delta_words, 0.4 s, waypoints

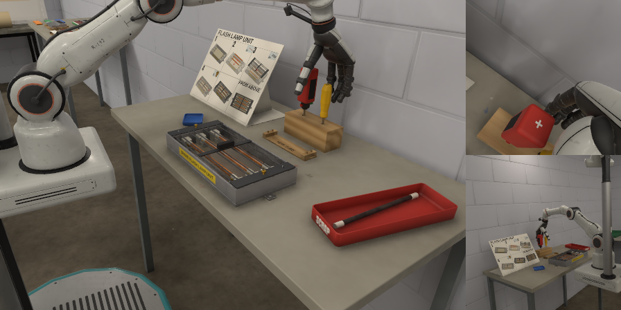R 254 355 1099, -25 95 -17, 79 30 53, 125, tips 21 -7 177, 30 140 179, 5 140 178, -18 140 173, -39 139 150. Base. Camera 506, 0 46 89, 100 0 0

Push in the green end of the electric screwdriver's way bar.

R left 33 down 14 away 20 tipnear 4 ccw 1 tipleft 6t500500500m500500500r500500500l500501500 B500500500
